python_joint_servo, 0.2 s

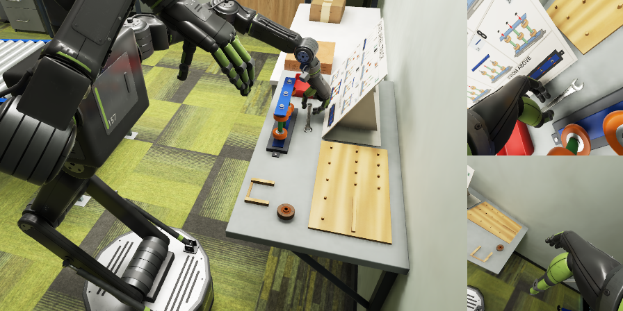R joints 126 37 -70 102 -87 109 -114, 405 -134 1282, 0 0 -100, 100 0 0, 96, tips 15 -12 123, 21 106 124, 4 106 125, -13 107 122, -28 104 102. L joints 90 58 -110 66 89 -55 12, 540 468 840, -33 8 -94, -94 -4 33, 25, tips 15 -27 124, 24 -67 125, 6 -66 125, -10 -40 66, -21 -39 60. Torso joints 401. Base. Camera 597 -657 1599, -22 71 -67, 96 27 -3
right.servo_j([2.198, 0.642, -1.223, 1.781, -1.513, 1.903, -1.994])
right.gripper.move(0.096)
right.move_thumb(0.015, -0.012, 0.123)
right.move_index(0.021, 0.106, 0.124)
right.move_middle(0.004, 0.106, 0.125)
right.move_ring(-0.013, 0.107, 0.122)
right.move_little(-0.028, 0.104, 0.102)
left.servo_j([1.567, 1.008, -1.925, 1.160, 1.558, -0.952, 0.201])
left.gripper.move(0.025)
left.move_thumb(0.015, -0.027, 0.124)
left.move_index(0.024, -0.067, 0.125)
left.move_middle(0.006, -0.066, 0.125)
left.move_ring(-0.010, -0.040, 0.066)
left.move_little(-0.021, -0.039, 0.060)
torso.move(0.401)
base.move(0.000, 0.000, 0.000)

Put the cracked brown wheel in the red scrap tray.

right.servo_j([2.198, 0.644, -1.222, 1.785, -1.512, 1.903, -1.991])
left.servo_j([1.668, 1.067, -1.950, 1.261, 1.528, -0.975, 0.245])
left.move_middle(0.006, -0.067, 0.125)
left.move_ring(-0.010, -0.041, 0.065)
left.move_little(-0.021, -0.040, 0.059)
